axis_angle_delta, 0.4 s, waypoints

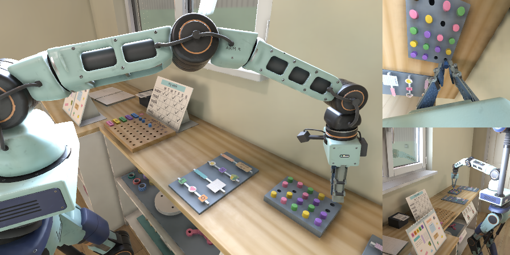R 734 -220 830, 16 -13 -98, 68 74 1, 15. Base. Camera 204 -481 1281, 33 82 -48, 92 -38 -2

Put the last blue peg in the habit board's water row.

position: 0.0 0.1 1.5; rotation: 0.12 0.99 -0.06 0.1; gripper: 0.8
base: 0.0 0.0 0.0
